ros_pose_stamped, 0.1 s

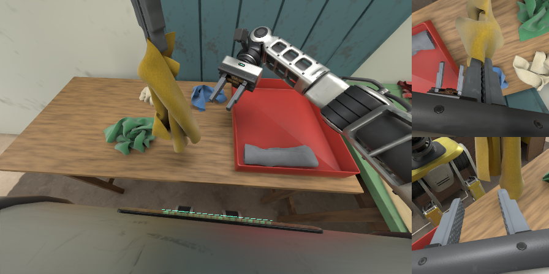R 395 -11 998, -80 47 -37, 51 86 0, 44. L 328 99 1172, 0 0 -100, 55 83 0, 2. Base. Head 5 58. Camera 109 6 1267, 53 5 -85, 9 -100 0
right_pose: {position: {x: 0.3954, y: -0.0115, z: 0.9982}, orientation: {x: -0.217, y: -0.799, z: -0.149, w: 0.541}}
right_gripper: {position: 0.0440}
left_pose: {position: {x: 0.3283, y: 0.0985, z: 1.1716}, orientation: {x: -0.290, y: -0.957, z: -0.001, w: 0.001}}
left_gripper: {position: 0.0021}
base: {forward: 0.0000, left: 0.0000, turn_left: 0.000}
head: {pan: 0.088, tilt: 1.011}

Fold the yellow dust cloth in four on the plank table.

right_pose: {position: {x: 0.3954, y: -0.0114, z: 0.9983}, orientation: {x: -0.217, y: -0.799, z: -0.149, w: 0.541}}
left_pose: {position: {x: 0.3280, y: 0.0983, z: 1.1719}, orientation: {x: -0.290, y: -0.957, z: -0.001, w: 0.001}}
left_gripper: {position: 0.0000}
base: {forward: -0.0001, left: 0.0000, turn_left: 0.000}
